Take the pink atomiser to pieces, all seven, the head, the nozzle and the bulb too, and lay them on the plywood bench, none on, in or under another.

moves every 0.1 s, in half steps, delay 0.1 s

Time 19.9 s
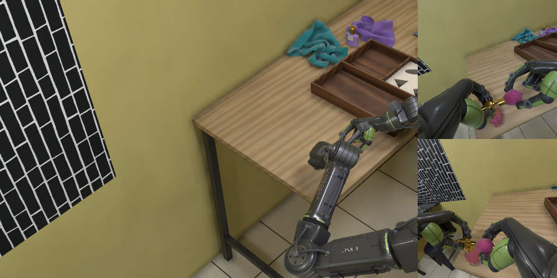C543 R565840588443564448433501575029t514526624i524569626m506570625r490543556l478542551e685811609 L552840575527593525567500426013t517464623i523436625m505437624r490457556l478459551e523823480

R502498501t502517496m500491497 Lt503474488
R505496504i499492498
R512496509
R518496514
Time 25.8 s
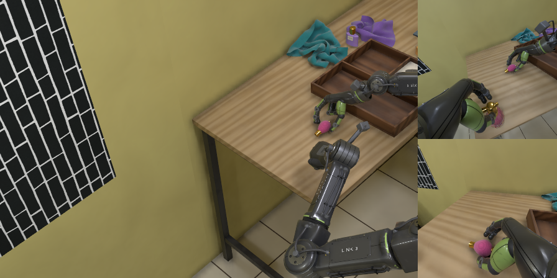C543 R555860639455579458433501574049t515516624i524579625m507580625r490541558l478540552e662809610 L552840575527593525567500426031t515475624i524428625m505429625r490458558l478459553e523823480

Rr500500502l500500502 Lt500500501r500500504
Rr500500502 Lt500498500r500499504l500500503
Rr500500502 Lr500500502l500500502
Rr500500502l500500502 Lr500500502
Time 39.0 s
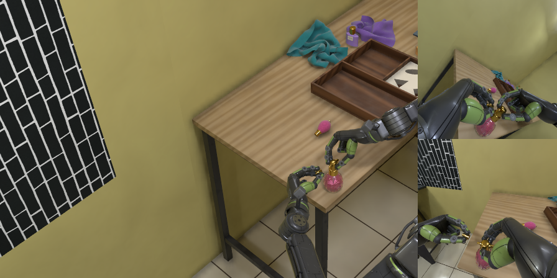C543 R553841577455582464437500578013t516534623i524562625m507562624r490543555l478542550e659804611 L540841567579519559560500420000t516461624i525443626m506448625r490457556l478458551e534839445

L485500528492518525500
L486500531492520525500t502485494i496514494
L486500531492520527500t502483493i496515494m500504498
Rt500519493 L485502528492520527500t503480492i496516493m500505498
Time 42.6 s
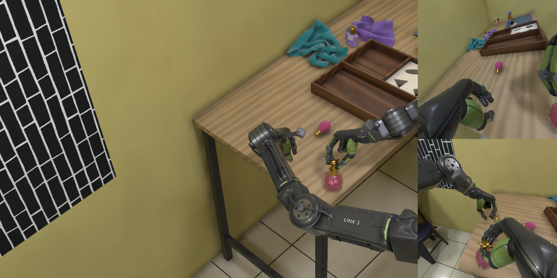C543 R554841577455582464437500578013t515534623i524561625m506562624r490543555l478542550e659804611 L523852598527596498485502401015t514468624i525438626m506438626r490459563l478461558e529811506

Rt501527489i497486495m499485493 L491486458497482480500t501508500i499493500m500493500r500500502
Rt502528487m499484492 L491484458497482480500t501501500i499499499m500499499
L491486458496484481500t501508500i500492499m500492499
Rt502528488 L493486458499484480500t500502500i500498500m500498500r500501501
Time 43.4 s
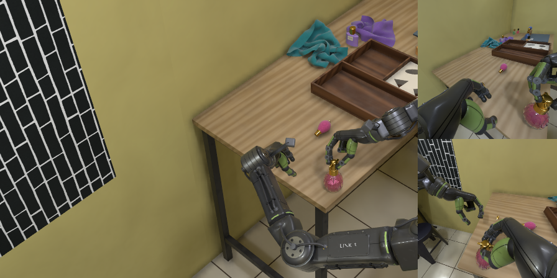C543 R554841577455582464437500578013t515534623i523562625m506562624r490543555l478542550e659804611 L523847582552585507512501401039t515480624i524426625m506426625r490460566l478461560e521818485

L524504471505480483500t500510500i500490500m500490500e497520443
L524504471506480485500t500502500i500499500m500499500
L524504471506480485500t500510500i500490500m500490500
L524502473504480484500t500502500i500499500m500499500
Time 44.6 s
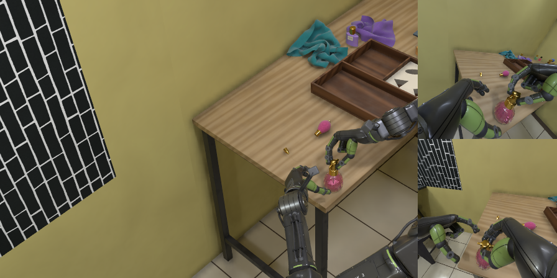C543 R553841577455582464437500578013t515534623i523562625m506562624r490543555l478542550e659804611 L541851568566562542553500415081t515501625i524405626m506405626r490460566l478461560e524829452

L543524521t501496500i500501500m500502500r500500499l501500499
L538522519t501500500i500500499m500501500l501500500
L531516514t500497500i500501500m500502500l500500499
L525510512t500501500m500500499
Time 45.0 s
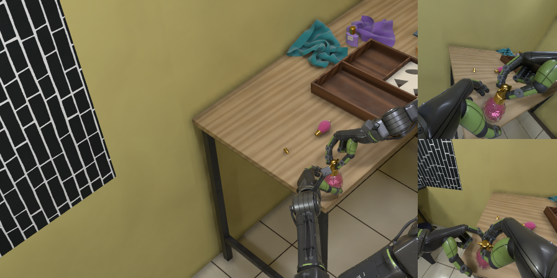C543 R554841577455582464437500578013t515534623i523562625m506562624r490543555l478542550e659804611 L549856572567562541553500415078t515499625i524406625m506407626r490460566l479461560e527834455

L519508507m500500499
L511506504m500499500r500500501
L506502500l501500501
hold
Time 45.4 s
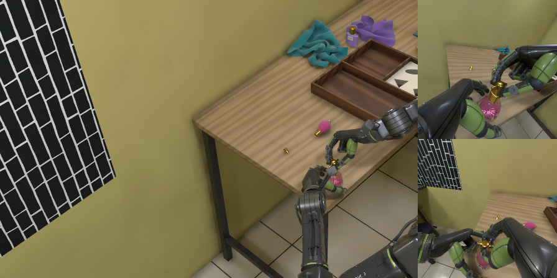C543 R554841577455582464437500578013t515534623i523562625m506562624r490543555l478542550e659804611 L552858574567562542553500415078t515500625i524407626m506406625r490460566l478461559e529836457

hold
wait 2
L501496503t500496500i500504500m500504500
L500496504t500490500i500510500m500510500
Lt500489500i500511500m500512500
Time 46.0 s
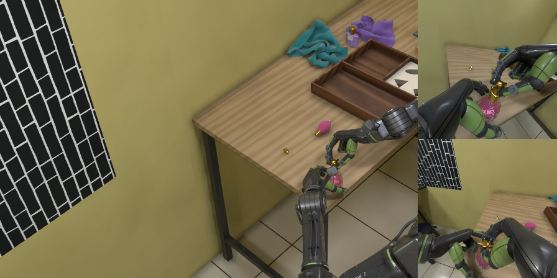C543 R554841577455582464437500578013t515534623i523562625m506562624r490543555l478542550e659804611 L552858574567562542553500415077t515499625i524408626m506407625r490460566l479461560e529836457

Lt500489500i500510500m500512500
Lt500490500i500510500m500511500
Lt500492500i500505500m500499500
Lt500497499i500502499m500503499r500500499l500500499
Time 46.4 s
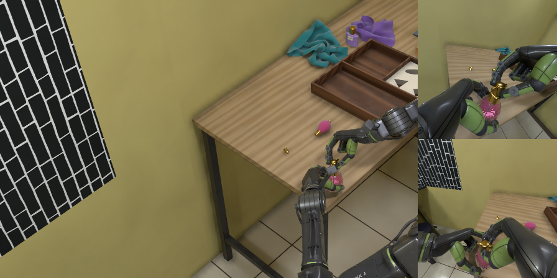C543 R554841577455582464437500578013t515534623i523562625m506562624r490543555l478542550e659804611 L552858575566562542553500415053t515487625i524420626m506418626r490460566l479461560e529836458

Lt501485498i499507499m500509498r500500497l500500498
Lt502474495i498514498m500516496l500500497
Lt502472494i498516498m500517496r500500497
Lt502470492i498519497m500520495r500500497l501500497
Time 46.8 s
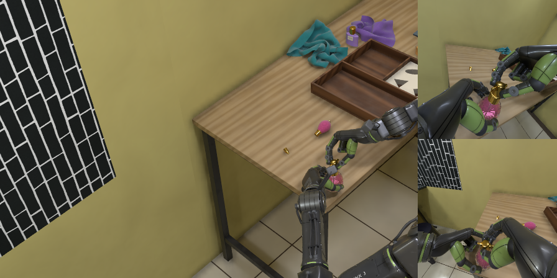C543 R554841577455582464437500578013t515534623i523562625m506562624r490543555l478542550e659804611 L552858575567562542553500415050t515484624i524420625m506418625r490460564l479461558e529836458

hold
Lr500500497l501499498
Lr500500497l500500498
hold
Lr499500497l500500498
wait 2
R501496498 Lt502471493i499517497m499518495r500499499l500499499
R500494500
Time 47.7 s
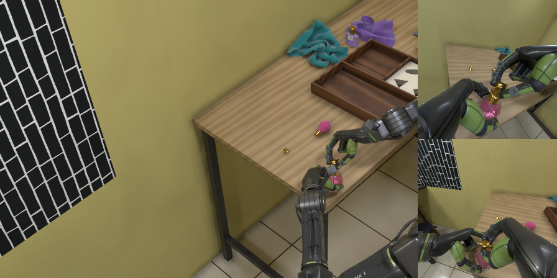C543 R554841577455582464437500578013t515534623i523562625m506562624r490543555l478542550e659804611 L552858575567562542553500415049t515484624i524421625m506419625r490460558l479460552e529836458

hold
R500492500 Lt501472493m500518496r500499499l500499499
hold
R501490498
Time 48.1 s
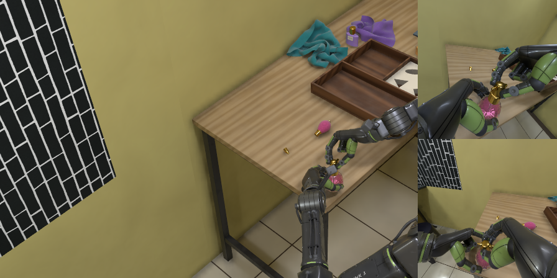C543 R553841577456582464437500578013t514534623i523562625m506562624r490543555l478542550e659804611 L552858575567562541553500415049t516484624i524421625m506419625r490459557l478459551e529836458

R500488500 Li499516497r500498499
R502488501 Lt501473494m500517496
R502490501 Lt500473494
R502490501
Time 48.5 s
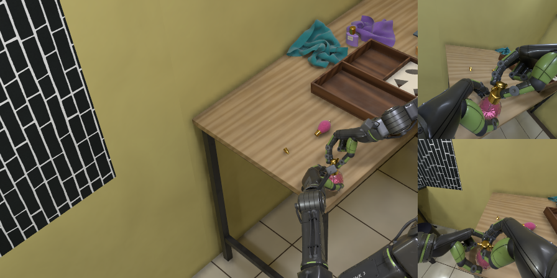C543 R554840577456582464437500578013t514534623i523561625m506562624r490543555l478542550e658803611 L552857575567562542553500415049t517485624i525421625m506419626r490457556l478458551e529836458

Lm499516496
R503488499
R503488499
R503492499
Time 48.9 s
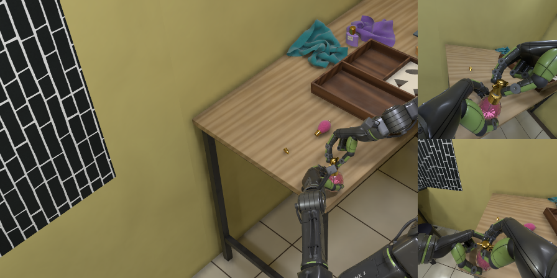C543 R553838577455582464437500578013t514534623i523561625m506562624r490543555l478542550e658803611 L552858575567562541553500415049t515485624i524422625m506420626r490457556l478458551e529836458

Li498514498m500516496
R503500499
hold
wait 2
R504494501t503526490i498487495m500485493
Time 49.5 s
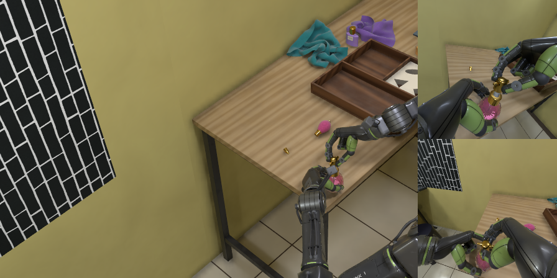C543 R553838577455582464437500578013t514534623i523561625m506562624r490543555l478542550e658802611 L552858575567562542553500415049t514485624i524422625m506420626r490457556l478458551e529836458

R505490504t503522492i499489496m500487494
R507482509t503519493i499490496m499489494
R509480516t502517494i499491497m499490495
R514492529t502516495i499493498 Lt503472494
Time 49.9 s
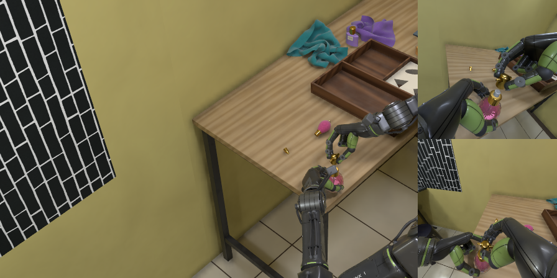C543 R554836579455582464437500578013t515533624i524561625m506562624r490543555l478542550e659801612 L552858575567562542553500415049t514485624i524422625m506420626r490457556l478458551e529836458

R518506541t501515496m500491496
R522514549501500498500t501514496
R525516553i498494498
R526516555m500492496
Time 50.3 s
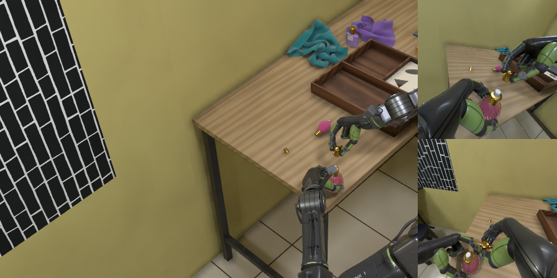C543 R558838588456582464437500578014t515532624i524561625m506561624r490543555l478542550e666800613 L552858575567562542553500415049t514485624i524422625m506420626r490457556l478458551e529836458

R525514557501500498500t501514496m500492497
R526516555i499494498
R525516557
R525516557
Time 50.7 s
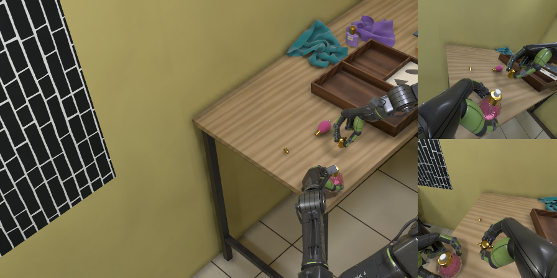C543 R563842601457583464437501578014t514532624i523561625m506561624r490543555l478542550e675799613 L552858575567562542553500415049t514485624i524422625m506420626r490457556l478458551e529836458

R525516557501500498500
R526516555
R524518554
R522522549503502499500e513496499 Lt504472494
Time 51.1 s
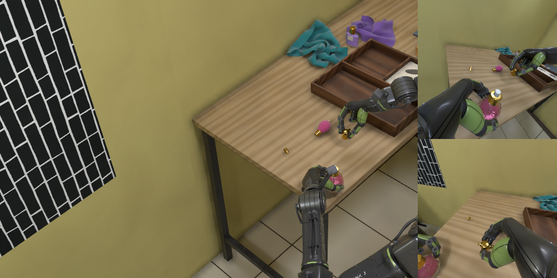C543 R568846613457583464437501578014t515532624i523561625m506562624r490543555l478542550e681799613 L552858575567562542553500415049t514485624i524422625m506420626r490457556l478458551e529836458

R517528545e504498500
R512534535
R508542524
R504538517500500500500
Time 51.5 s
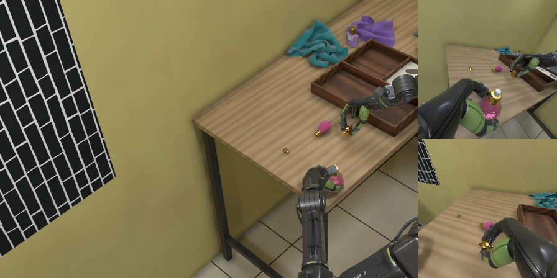C543 R572853623458584465437501578014t515532624i523561625m506562624r490543555l478542550e683799612 L552858575566562542553500415049t516485624i524422625m506420625r490457556l478458551e529836458

R502528511
R503516508
R502508505
R501502503
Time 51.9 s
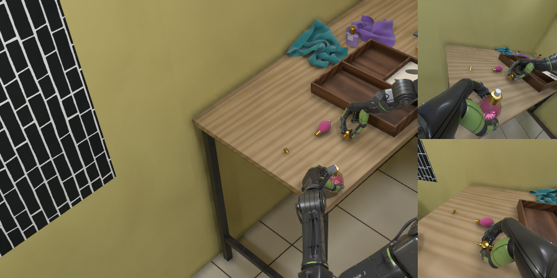C543 R572859625458584465437501578014t515532624i523561625m506562624r490543555l478542550e682801612 L552858575566562542553500415049t516485624i524422625m506420625r490457556l478458551e529836458

hold
Rt502513495i499495498
hold
Rm499493497
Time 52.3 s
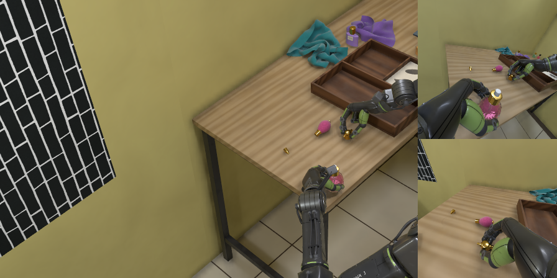C543 R572860626458584465437501578014t515533624i523562625m506562624r490543555l478542550e682802612 L552858575566562542553500415049t516485624i524422625m506420625r490457556l478458551e529836458

Rt501513496
hold
R500496496
hold
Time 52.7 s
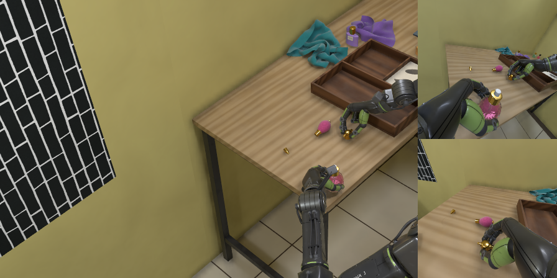C543 R572860626458584465437501578014t515533624i523562625m505561624r490543555l478542550e682802612 L552858575566562542553500415049t516485624i524422625m506420625r490457556l478458551e529836458

R501498498
hold
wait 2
R501500498 Lt501472494
R501502498
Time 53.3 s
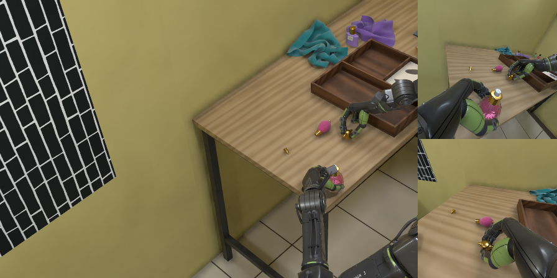C543 R572860626458584465437501578014t515533624i523562625m505561624r490543555l478542550e682802612 L552858575566562542553500415049t516485624i524422625m506420625r490457556l478458551e529836458

R501502498
R501502498
R501502498
R501502498
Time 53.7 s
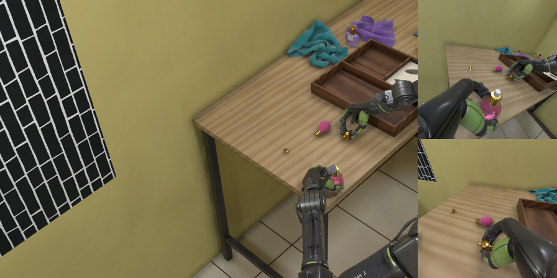C543 R572861626458584465437501578014t515533624i523562625m505561624r490543555l478542550e682802612 L552858575567562542553500415049t515485624i524422625m506420625r490457556l478458551e529836458

R501502498
R501502498
R501502496
R501498498
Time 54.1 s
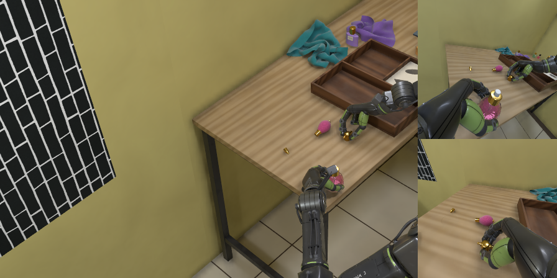C543 R572862626458584465437500578014t515533624i523562625m505561624r490543555l478542550e681802612 L552858575566562542553500415049t515485624i524422625m506420626r490457556l478458551e529836458

hold
Rt500513496
hold
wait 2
Rt500512497m500494498
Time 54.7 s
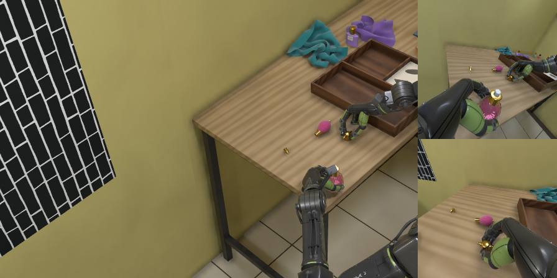C543 R572861626458584465437501578014t515533624i523562625m505561624r490543555l478542550e681802612 L552858575567562542553500415049t515485624i524422625m506420625r490457556l478458551e529836458

Rt500505499i500498500m500497499
Rt500499500i500501500m500501500
R501498496t500498500i500503500m500503500
Rt500496500i500505500m500505500
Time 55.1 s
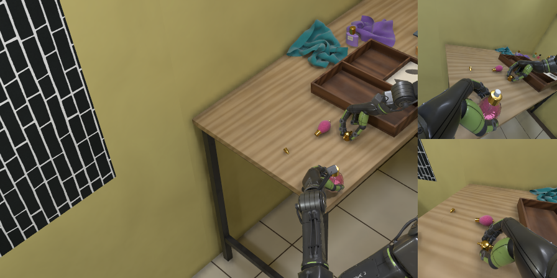C543 R572861626458584465437501578016t515531624i524563625m505562624r490543555l478542550e681802612 L552858575566562542553500415049t515485624i524422625m506420625r490457556l478458551e529836458

Rt500489500i500511500m500511501r500499502l500499501 Lt503472494i499513498
Rt500489500r500498506l501497503
Ri500506500m501507501r500498505l501498506
Rr500497504l501499504
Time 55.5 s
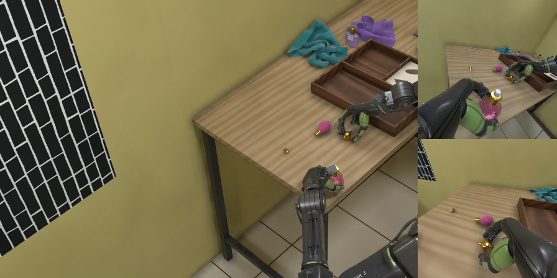C543 R572862626458584465437501578037t515521624i524573625m506573625r490542559l478540553e681803612 L552858575567562542553500415049t515485624i524422625m506420625r490457556l478458551e529836458

Rr500498504l500500502
Rl500500502
hold
Rr500500502
Rl500500502
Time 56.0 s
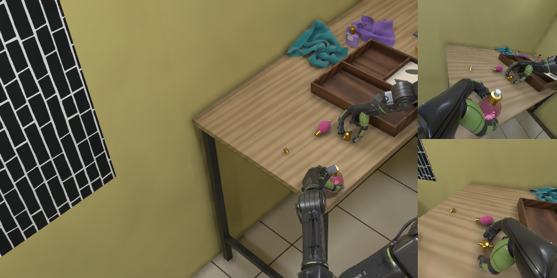C543 R572862625458584465437501578040t515519624i524574625m506574625r490539564l478540557e681802612 L552858575566562542553500415049t515485624i524422625m506420625r490457556l478458551e529836458

Rr500501501
Rt500499500i500501500m500501500r500501501
R502488501
R506476502t500497500i500503500m500503500l501499501
R508464501500498500500
R509454499501498498500t500497500i500503500m500503500
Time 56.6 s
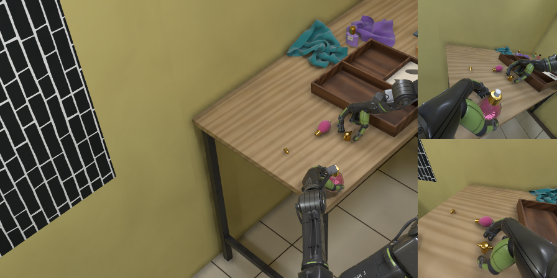C543 R572859626458584465437501578042t515518624i524575625m506575625r490540566l478540559e682801612 L552858575567562542553500415049t515486624i524422625m506420625r490457556l478458551e529836458

R505450493504494495500m500502500
R498456482507488492500t500498500i500502500m500502500
R495466481507488492500
R496476483507490494500
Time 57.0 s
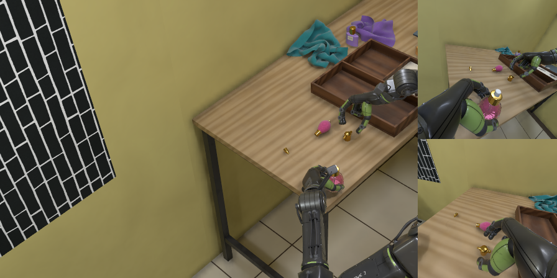C543 R573850625462586466434500575048t515515624i524578625m507578625r490540566l479539560e683796613 L552858575566562542553500415049t515485624i524422625m506420625r490457556l478458551e529836458

R500484489
hold
hold
hold
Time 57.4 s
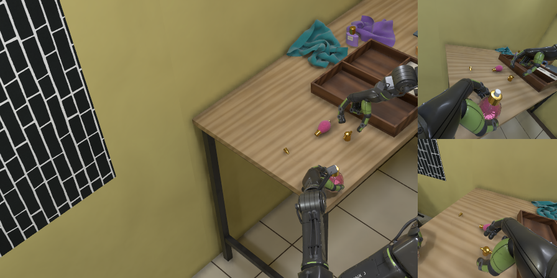C543 R573847623466588467430500572049t515515624i524579625m507579625r490540566l479539560e683795613 L552858575567562542553500415049t515486624i524422625m506420625r490457556l478458551e529836458

Rt500498501i499503501m500498499
Rt500492502i497510502m499485493
Rt501483501i495519501m499469474
Rt500478499i494521499m499470461
Rt500481498i494516497m502481460
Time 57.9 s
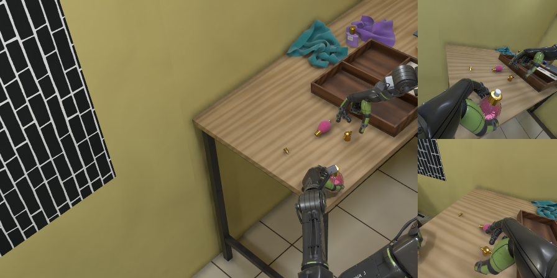C543 R573847623466588467430500572056t515503626i520594627m503555609r490540566l479539560e683795613 L552858575567562542553500415049t515486624i524422625m506420625r490457556l478458551e529836458

Rm502493478
Rm500497492
Rm500500495
hold
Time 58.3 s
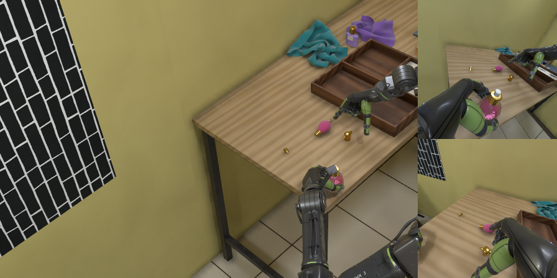C543 R573847623466588467430500572071t515488623i515605624m506543578r490540566l479539560e683795613 L552858575566562542553500415049t515486624i524422625m506420625r490457556l478458551e529836458

R500496496 Lt504472494
R497496492501498498500t500502501i500498501m500500499
R494494487503496497500
R494492483505496498500t500505502
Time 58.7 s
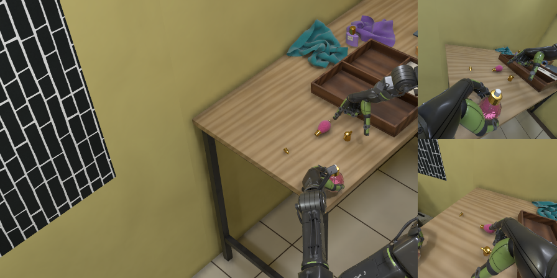C543 R573847622467588467430501571071t515488623i515604624m506544574r490540566l479539560e682794613 L552858575566562542553500415049t516486625i524422625m506420625r490457556l478458551e529836458

R490490475506494496500t500507502i500497501
R486490469507492494500t500502501
R484486464509490493500t500501500i500496501
R482484459512490492500t500506501i500491502m500500498r500500499l500500499
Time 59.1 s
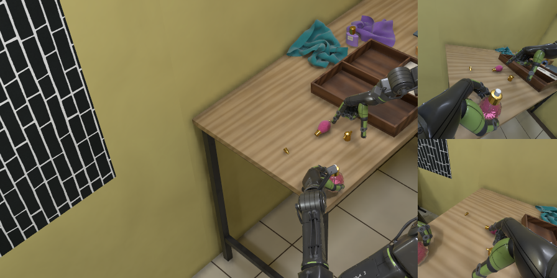C543 R570845616472591470426500567064t515494625i515601625m506544574r490540566l479539560e679794614 L552858575566562542553500415049t517486625i524422625m506420625r490457556l478458551e529836458

R480482458512490492500t500504500i500496500m500499500r499500500l500501500
R481484456509488493500t500505500i500495500m500500501l500501500
R481484456509488493500t500499500i500502500m500500501l500500501 Lt501472494m499515496
R481484454512490492500t500505501i500495501m500500499r500500499l500500499
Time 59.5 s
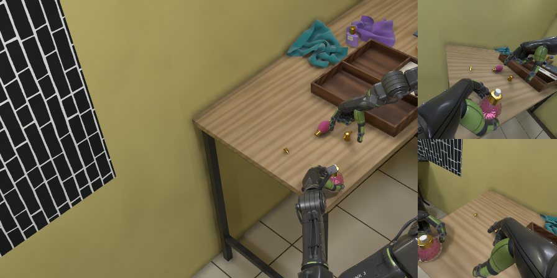C543 R566842608480595475421499561055t515499625i515594626m506543574r490540566l479540560e673791614 L552858575567562542553500415049t517486625i524422625m506420625r490457556l478458551e529836458

R482484452512488492500t500505499i500495499m500501500r501500500l500499500e460478499
R482482452512488492500t500508499i500493499m500500501
R481482454510490491500t500506499i500495499m500500501r500500501
R483484455510490491500t500509500i500490500
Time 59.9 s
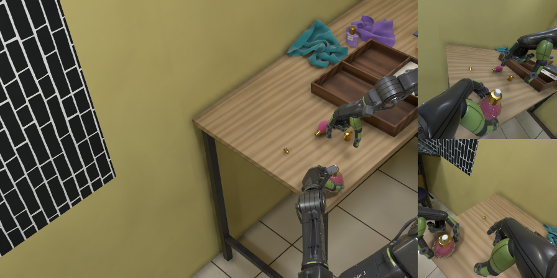C543 R562839598488598482416499554046t515505625i515589626m506544575r490540566l478539560e664787614 L552858575567562542553500415049t516486624i524422625m506420625r490457556l478458551e529836458

R483484455511488494500t500501500i500499500
R483486455511488494500t500506500i500495500m500500498r500500499l501501499
R483494455511488494500i500496500m500500499r500501500l501500500
R481500454511488494500t500509500
